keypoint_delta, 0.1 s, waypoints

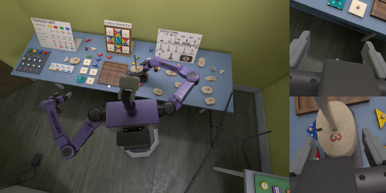R -51 1170 735, -69 71 13, 18 -1 98, 83. L -664 1083 440, 0 71 71, 100 0 0, 94. Base. Camera 1331, -1 93 36, 100 1 0

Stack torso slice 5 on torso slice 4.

R607524531526525504542528500 L500499500502501498502501500 B500500500
